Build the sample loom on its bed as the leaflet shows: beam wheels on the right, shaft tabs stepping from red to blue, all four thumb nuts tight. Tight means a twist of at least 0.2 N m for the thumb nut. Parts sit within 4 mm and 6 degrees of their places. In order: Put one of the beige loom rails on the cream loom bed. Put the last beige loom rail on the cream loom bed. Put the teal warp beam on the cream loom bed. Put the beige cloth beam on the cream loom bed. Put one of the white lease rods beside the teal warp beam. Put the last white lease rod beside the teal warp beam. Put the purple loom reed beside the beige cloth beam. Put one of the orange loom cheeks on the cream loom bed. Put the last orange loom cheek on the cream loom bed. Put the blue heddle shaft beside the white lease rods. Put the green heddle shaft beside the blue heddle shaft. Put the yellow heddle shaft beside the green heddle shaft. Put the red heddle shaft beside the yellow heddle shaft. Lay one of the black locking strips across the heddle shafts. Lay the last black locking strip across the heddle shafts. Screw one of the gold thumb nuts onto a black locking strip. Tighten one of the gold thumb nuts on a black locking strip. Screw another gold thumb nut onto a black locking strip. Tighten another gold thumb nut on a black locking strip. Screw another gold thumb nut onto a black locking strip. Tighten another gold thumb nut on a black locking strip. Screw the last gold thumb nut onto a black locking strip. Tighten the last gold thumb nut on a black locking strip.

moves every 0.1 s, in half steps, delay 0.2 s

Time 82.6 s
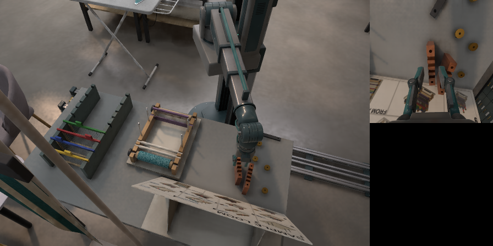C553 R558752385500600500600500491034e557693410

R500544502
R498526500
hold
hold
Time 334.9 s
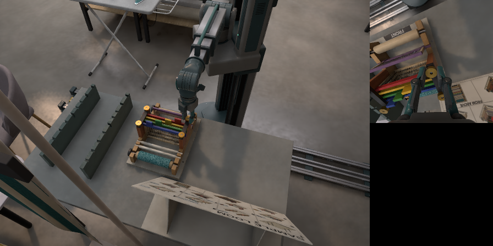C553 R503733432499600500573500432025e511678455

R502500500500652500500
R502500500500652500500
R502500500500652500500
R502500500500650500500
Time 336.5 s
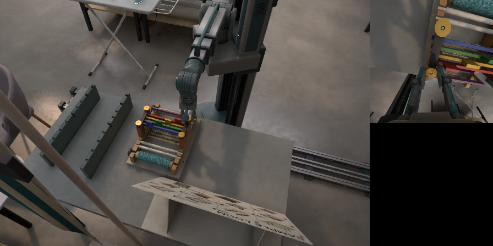C553 R505733431500600501400500507025e511678455

R500498502500352500500
R502498502500350500500
R502498500500350500500
R500500500500348500500
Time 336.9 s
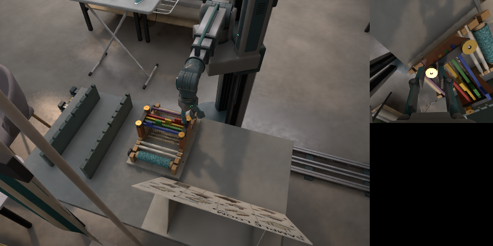C553 R504733432500600501424500435031e511678455

R500500500500348500500
R500502500500348500500
R500500500500350500500
R500500500500350500500
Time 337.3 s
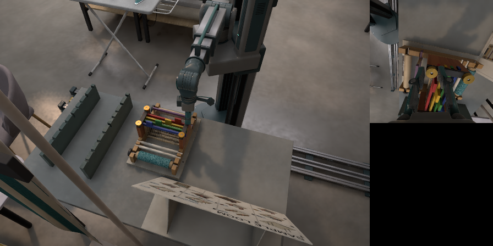C553 R504732432499600500504500400031e511678455

R500500500500350500500
R500500500500348500500
R500500500500348500500
R500500500500348500500
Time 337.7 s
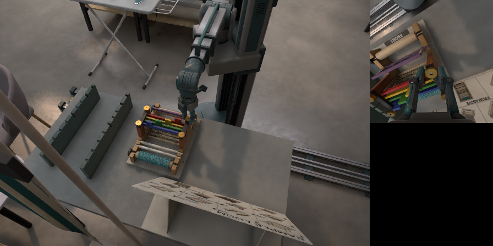C553 R503733432500600500580500440031e511678455

R500500500500350500500
R500500500500350500500
R500500500500350500500
R500500500500348500500
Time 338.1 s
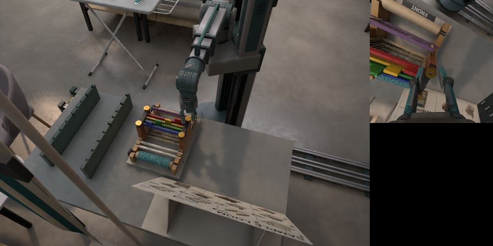C553 R503733431500600499597500526031e511678455

R500500500500348500500
R500500500500348500500
R502500500500350500500
R500500500500350500500
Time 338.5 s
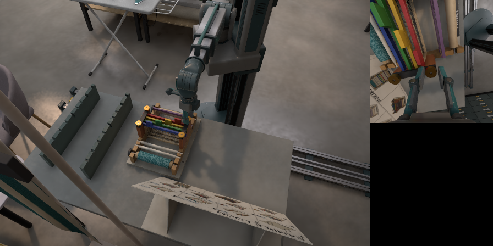C553 R504733431501600500540500592031e511678455

R500500500500350500500
R500500500500348500500
R500500500500356500500
R500500500500398500500
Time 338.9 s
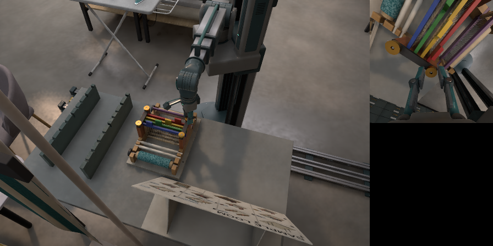C553 R504733431501600500453500588031e511678455

hold
hold
hold
hold
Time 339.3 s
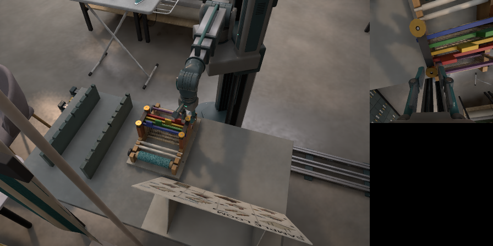C553 R505733431500600501414500550031e511678455

R500502500500550500469
R498502500500600500500
R498502500498636500500
R500500500498646500500
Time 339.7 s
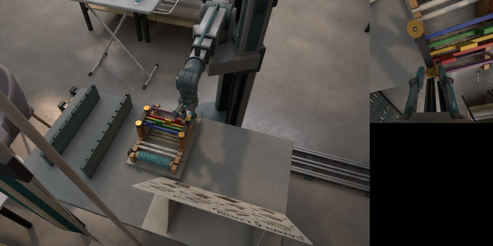C553 R505733431500600501421500562031e511678455

R498500500500650500500
R498500500500652500500
R498500500500652500500
R498500500500650500500
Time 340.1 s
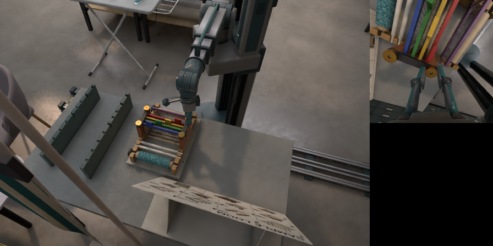C553 R504733430501600500496500600025e511678455

R498500500500650500500
R498500502500652500500
R498500502500652500500
R500500502502652500500
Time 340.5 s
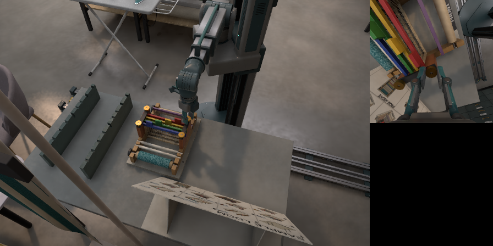C553 R503733430500600499575501566025e511678455

R498500502502650500500
R498500504500650500500
R498500504500650500500
R500500504500652500500
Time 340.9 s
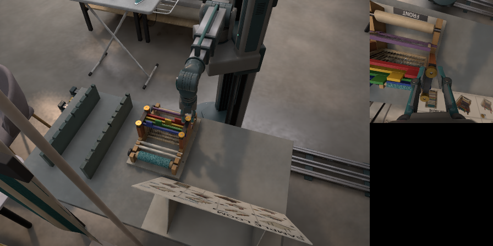C553 R503733431499600499598500482025e511678455

R500500502500652500500
R500500502500652500500
R500500502500652500500
R502498500500646498500
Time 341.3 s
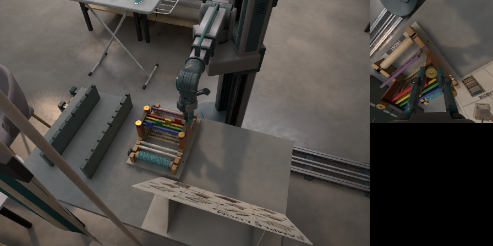C553 R503733432499600500547500412025e511678455

R500500500500474500500
hold
hold
hold
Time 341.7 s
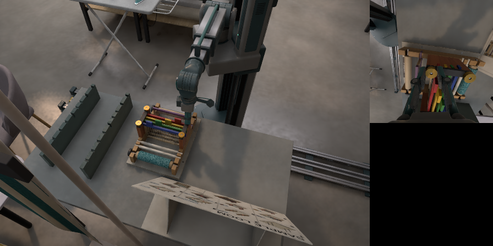C553 R504733432499600500494500400025e511678455

hold
R500500500500508500500
R500498500500520500500
R500498500500530500500
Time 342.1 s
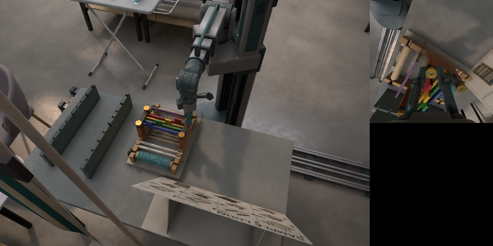C553 R504733432499600500527500404025e511678455

R500498500500530500500
R500498500500522500500
hold
hold
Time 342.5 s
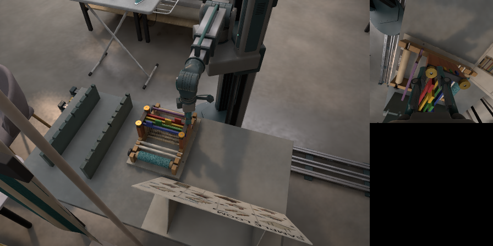C553 R503733432499600500511500401024e511678455

hold
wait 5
R502498500500514500500
R502498500500526500500
R502498500500526500500
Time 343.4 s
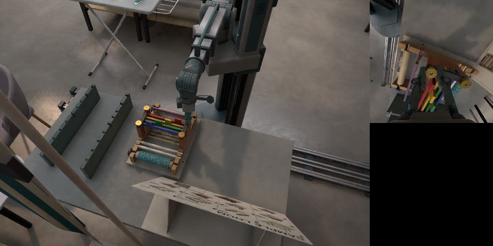C553 R503733432499600500508500400024e511678455

hold
hold
hold
hold
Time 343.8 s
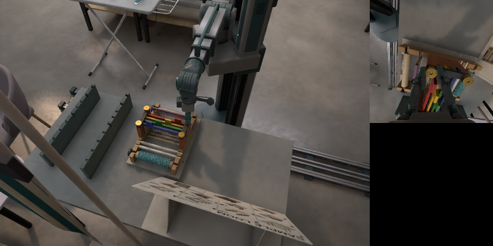C553 R504733432499600500496500400024e511678455

R500498500500514500500
R500498500500526500500
R500498500500524500500
hold
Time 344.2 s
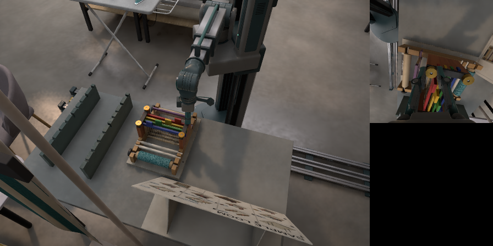C553 R504733432499600501494500400024e511678455

R500498500500506500500
hold
hold
hold
